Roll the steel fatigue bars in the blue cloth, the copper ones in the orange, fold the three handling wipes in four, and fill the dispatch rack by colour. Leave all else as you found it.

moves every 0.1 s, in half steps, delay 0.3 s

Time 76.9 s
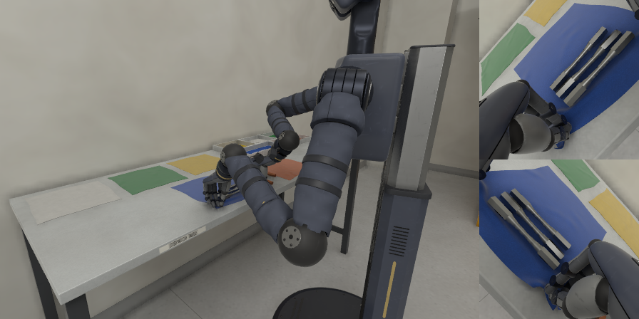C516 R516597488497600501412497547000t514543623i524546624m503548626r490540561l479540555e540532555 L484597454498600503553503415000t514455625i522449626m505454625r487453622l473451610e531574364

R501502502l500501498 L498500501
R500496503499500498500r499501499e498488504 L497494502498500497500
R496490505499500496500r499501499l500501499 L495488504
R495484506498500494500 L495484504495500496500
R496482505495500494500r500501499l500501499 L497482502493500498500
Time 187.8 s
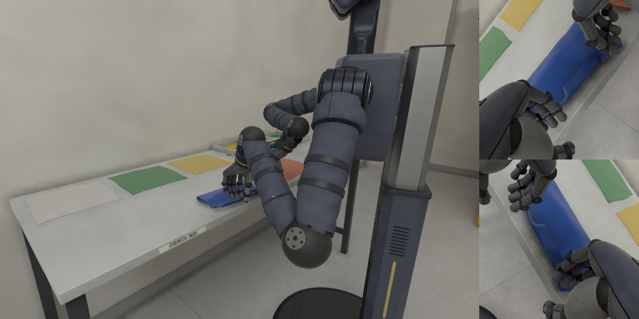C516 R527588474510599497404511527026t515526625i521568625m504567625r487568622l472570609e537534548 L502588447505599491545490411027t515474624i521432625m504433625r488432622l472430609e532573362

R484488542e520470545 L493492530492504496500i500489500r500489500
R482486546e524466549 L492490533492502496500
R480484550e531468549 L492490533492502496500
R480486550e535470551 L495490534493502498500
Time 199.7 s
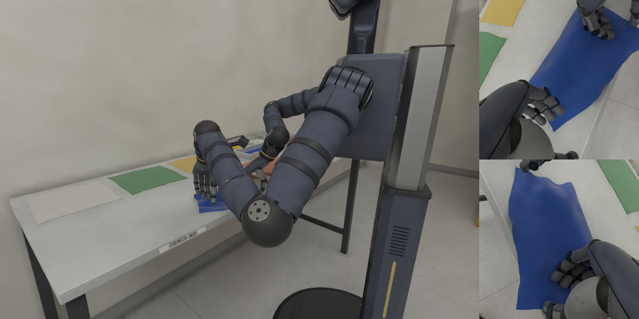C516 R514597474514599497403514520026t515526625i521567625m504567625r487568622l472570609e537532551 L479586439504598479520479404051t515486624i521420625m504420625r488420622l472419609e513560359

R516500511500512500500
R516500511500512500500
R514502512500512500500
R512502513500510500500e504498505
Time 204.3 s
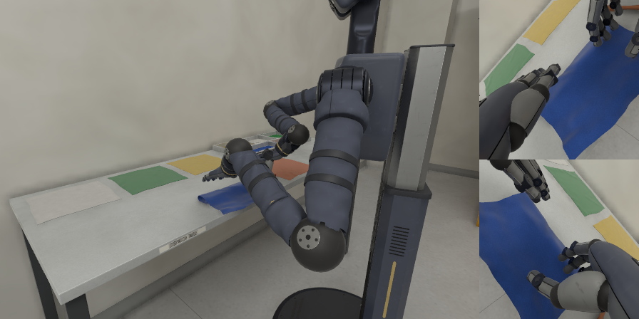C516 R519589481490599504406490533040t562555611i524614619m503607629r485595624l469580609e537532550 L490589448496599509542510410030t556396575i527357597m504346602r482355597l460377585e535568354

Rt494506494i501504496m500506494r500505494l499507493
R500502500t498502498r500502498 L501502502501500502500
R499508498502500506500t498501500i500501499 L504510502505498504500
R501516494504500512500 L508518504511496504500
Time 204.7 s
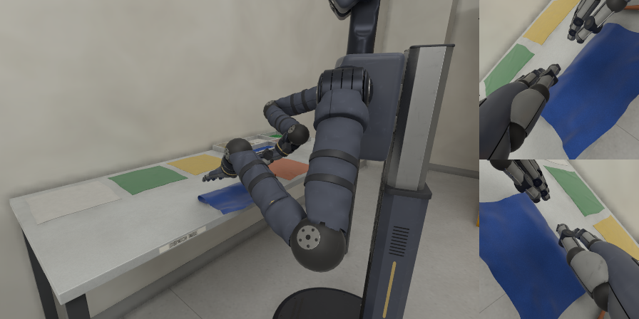C516 R519589481490599504406490533030t557603575i526642598m504652604r483644599l461621587e537532550 L490589448496599509542510410030t556396575i527357597m504346602r482355597l460377585e535568354

R502524493505500516500t500500501 L511524504516496508500
R501528492507500520500 L514528505519496509500
R501530492508500521500e499536471 L515530507520496510500
R501530492507500520500e509546476 L512532506520496510500
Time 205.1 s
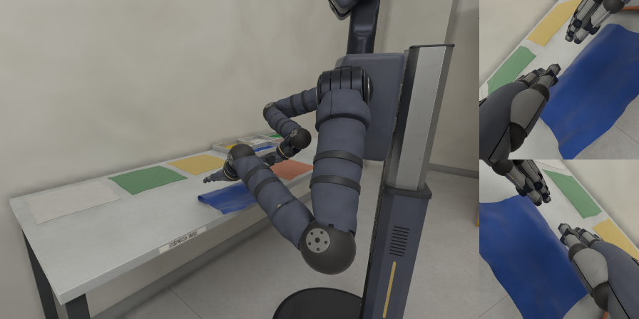C516 R518591480484599505407483532030t555604574i527644597m504654602r482645597l460623585e536534548 L490592449493599515543517411030t556396575i527357597m504346602r482355597l460377585e539569353

R502530493506500518500t501500500e520552483 L512532506517494510500
R501530494506500518500e523550488 L512530503514496509500
R500530497505500514500e521540492 L510528503512498506500
R500526497503500508500t499500500e518530494 L506526501508498504500
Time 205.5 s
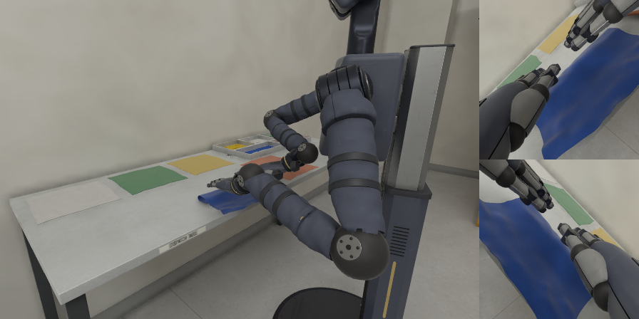C516 R518598478470595510410468531030t556604574i527644597m504654602r482645597l460623585e537541542 L493598450485595529544532416030t556396575i527357597m504346602r482355597l460377585e552569350

R499524498e517524500 L502522503
R500522500e516520505 L500520503
R500520503e516518505 L500518503
R497518502t498501500e518516507 L498516501
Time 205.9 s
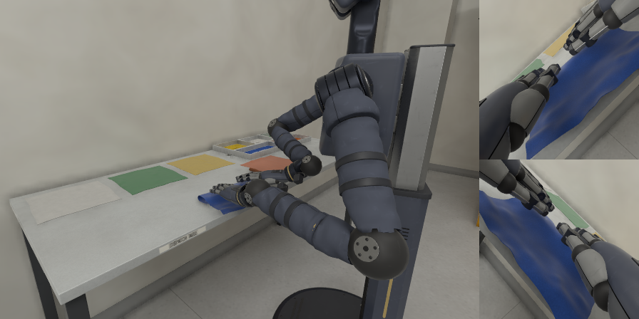C516 R518603478462591513414460530030t557603574i527644597m504654602r482645597l460623585e541550540 L494604451480591535544541420030t556396575i527357597m504346602r482355597l460377585e559569349

R497514502t501500500e518516507 L498514501
R500512500t501500500e516514505 L498510501
R501508502t500500501 L500506503
Rt499500500
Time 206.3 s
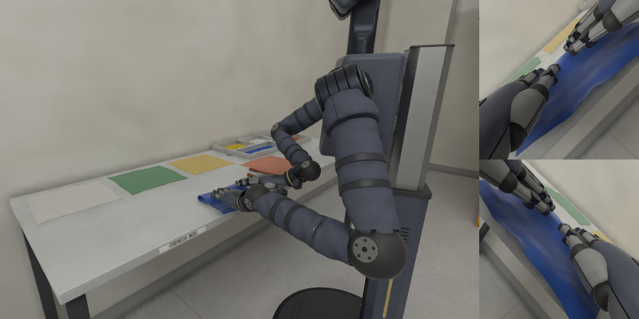C516 R517608478462592513414460530030t555604574i527644597m504654602r482645597l460623585e545554541 L494608452480591535544541420030t556396575i527357597m504346602r482355597l460377585e559569350

L500500500
hold
hold
R500502500e507506502 L500502500
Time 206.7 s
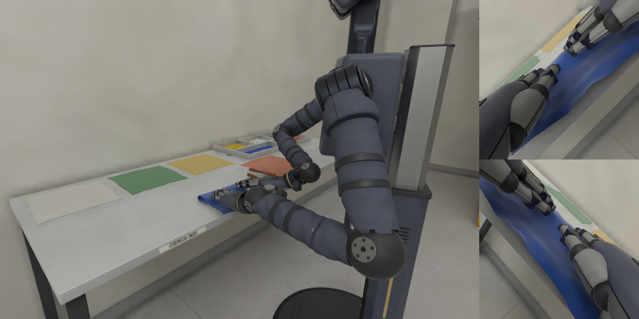C516 R517609478462592513414460530030t555604574i527644597m504654602r482645597l460623585e547556542 L494609452480591535544540420030t556396575i527357597m504346602r482355597l460377585e559570351

R498504501e512512503 L498504501
R498504501e515514504 L498504501
R498502501e515512504 L500502503
R498502501e515510507 L498502504
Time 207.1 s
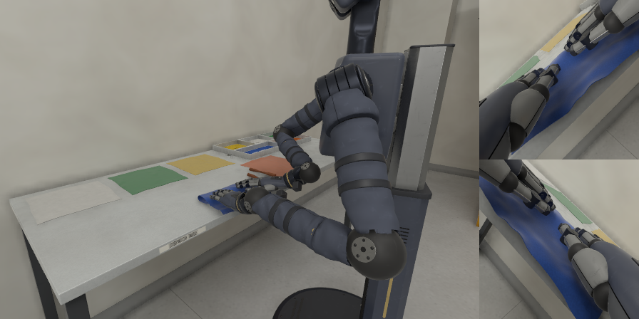C516 R517609478462592513413460530030t556604574i527644597m504654602r482645597l460623585e548557542 L494609452480591535544540420030t556396575i527357597m504346602r482355597l460377585e559569350

R495502504e515508507 L494502505
R493500508e514506509 L492500506
R490500510e514504512 L490500510
R488500511 L488500511
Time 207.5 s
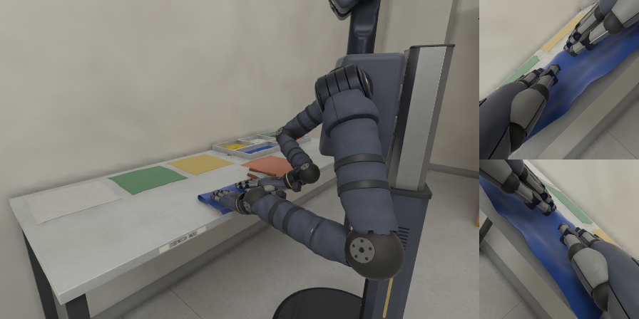C516 R517610478462592513414460530030t556604574i527644597m504654601r482645597l460623585e551559543 L493610453480591535544541420030t556396575i527357597m504346602r482355597l460377585e559570351

R485500513 L487500512
R483500515m500499501 L486500515
R483500515 L485500516
R483500517 L482500516
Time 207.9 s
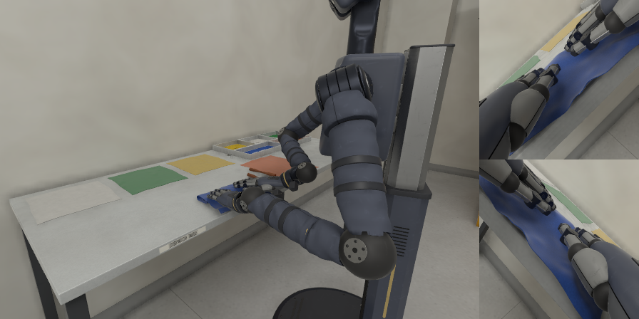C516 R515610481462592513414460530030t556604574i527644597m504654601r482645597l460623585e553560546 L491610455480591535544541420030t556396575i527356597m504346601r482355597l460377585e557572353

R483500517 L482500516
R483502517 L482500516i500501500
R483502517 L482500516
R483500517e497486512 L483500515
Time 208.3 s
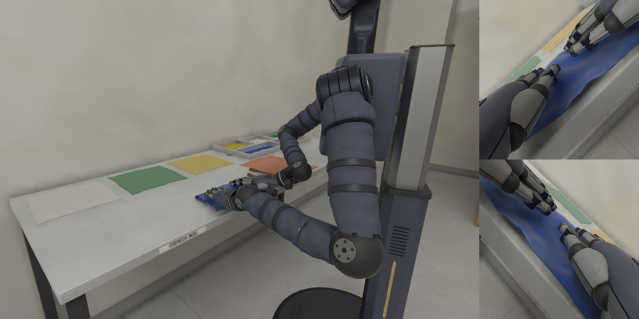C516 R511610484462591513414460530030t556604574i527644597m504654602r482645597l460623585e554558549 L487610458480591535544541420030t556396575i527356597m504346602r482355597l460377585e554574356

R483500515e496486511 L486500515
R485500513e498488511 L485500513
R487500512e500490510 L487500512
R488500511i500499500 L488500511
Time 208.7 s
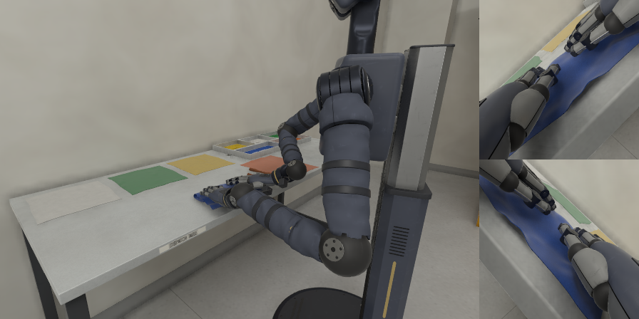C516 R507610488462591513414460530030t556604574i527644597m504653602r482645597l460623585e554556551 L484610461480591535544541420030t556396575i527357596m504346602r482355597l460377585e550576360

R490500510 L490500510
Li500500501
hold
hold
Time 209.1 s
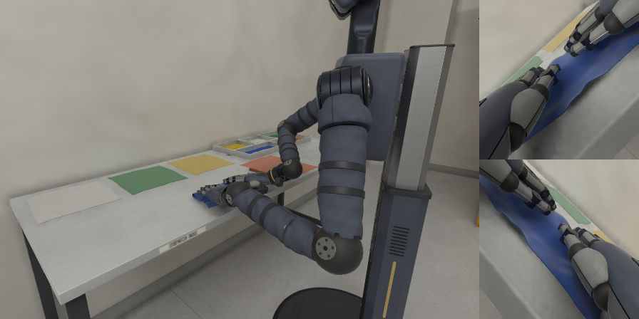C516 R504610490462592513414460530030t556604574i527643597m504653602r482645597l460623585e553553553 L481610464480591535544540420030t556396575i527357596m504346602r482355597l460377585e547577363

hold
hold
Ri500500501
hold
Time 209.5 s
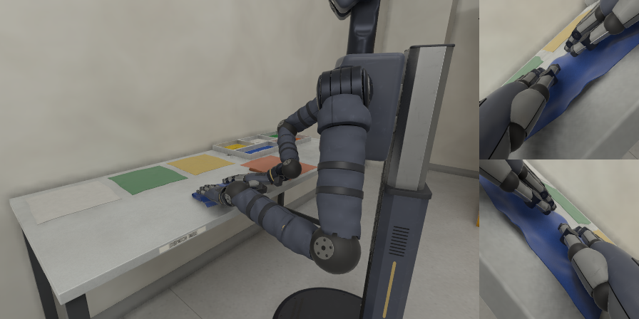C516 R504610491462592513414460530030t556604574i527643596m504653602r482645597l460623585e554553554 L481610464480591535544540420030t556396575i527356597m504346602r482355597l460377585e547578364

hold
hold
hold
hold
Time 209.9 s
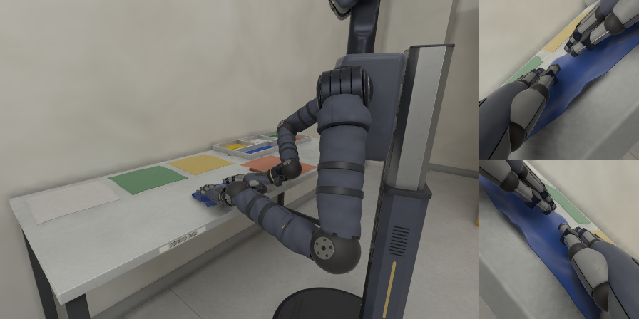C516 R504610491462592513414460530030t556604574i527644597m504653602r482645597l460623585e554553554 L481610464480591535544541420030t556396575i527356597m504346602r482355597l460377585e547578364

hold
R500490500 L502492499
R502482499 L505484496
R503480498 L505480494
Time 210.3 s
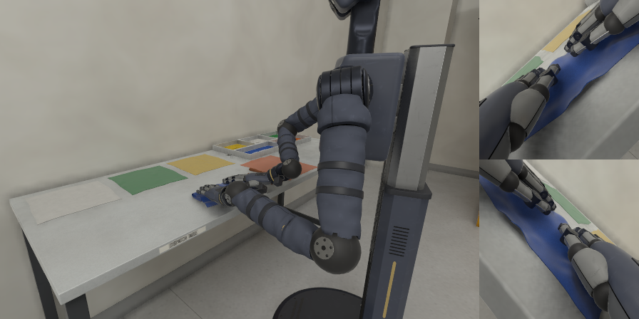C516 R504610491462592513414460530030t556604574i527644597m504653602r482645597l460623585e554553554 L481610464480591535544541420030t556396575i527356597m504346602r482355597l460377585e547578364

R505484494 L507484492
R510490490 L510490490
R517498485 L513496488
R522500479e494510485 L518500484
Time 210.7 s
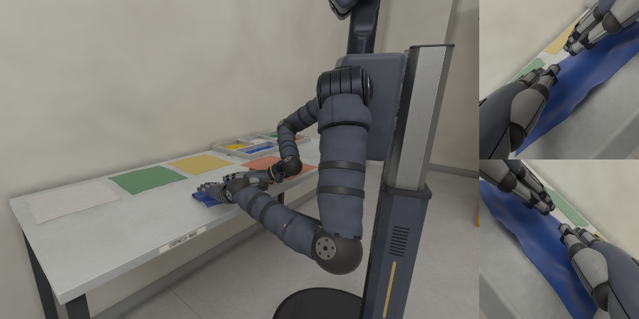C516 R504607490462592513414460530030t556604574i527643597m504653602r482645597l460623585e553552554 L481606463480591535544541420030t556396575i527357597m504346602r482355597l460377585e547577363

R527500475e493512480 L520500480
R523500478 L518500484
R518500484 L512500489
R511504492 L508504494
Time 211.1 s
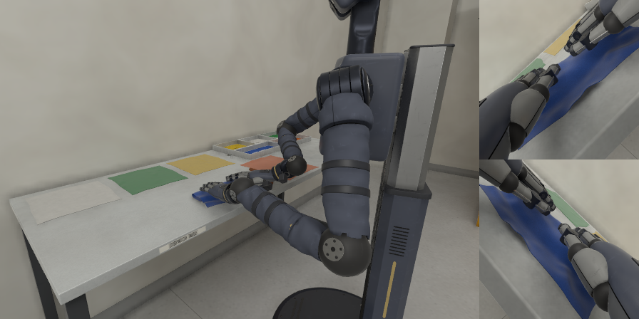C516 R508606487462592513414460530030t556604574i527643597m504653602r482645597l460623585e553554552 L485606460480591535544540420030t556396575i527357597m504346602r482355597l460377585e550576360

R505510496 L503508498
R500514497 L502514499
R499516498 L502516499
R500514500 L502514499
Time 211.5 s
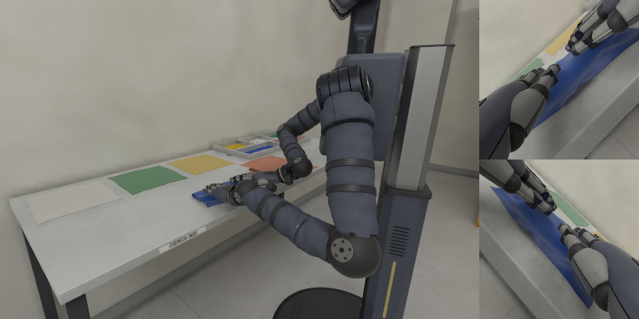C516 R512606484462592513414460530030t556604574i527643597m504653602r482645597l460623585e553556549 L487606458480591535544541420030t556396575i527357597m504346602r482355597l460377585e552574357

R501510502 L500510500
hold
R497502502 L497502502
R494500505 L493500508
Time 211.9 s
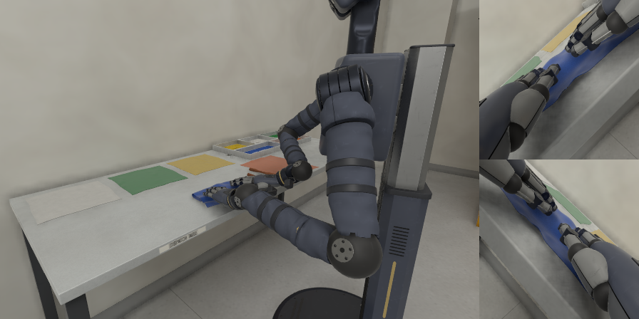C516 R512609483462592513414460530030t556604574i527643597m504653602r482645597l460623585e553558548 L487609458480591535544540420030t556396575i527357597m504346602r482355597l460377585e553574357

R490500510 L490500510
R487500512e494488509 L488500511
R486500515 L487500512
R486500515 L485500516
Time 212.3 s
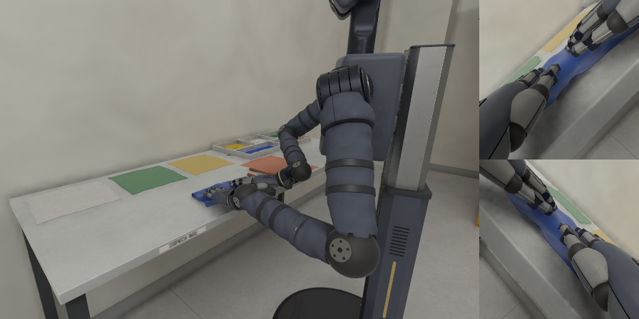C516 R511610484462591513414460530030t556604574i527643597m504654601r482645597l460623585e554558549 L486610459480591535544541420030t556396575i527357597m504346602r482355597l460377585e552575357

R482500516 L483500517m500501501
R480500517 L481500519
R480500517 L480500517
R481500519 L480500517e489510523
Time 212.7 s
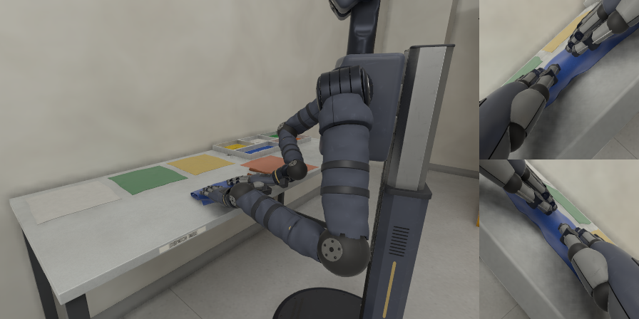C516 R508610487462591513414460530030t556604574i527643597m504654601r482645597l460623585e553555551 L483610462480591536544541420030t556396575i527357597m504346601r482355597l460377585e549576360

R481500519m500499501 L480500517
R481500519 L481500519
R482500516e496486511 L483500517
R483500515e494486509 L483500515
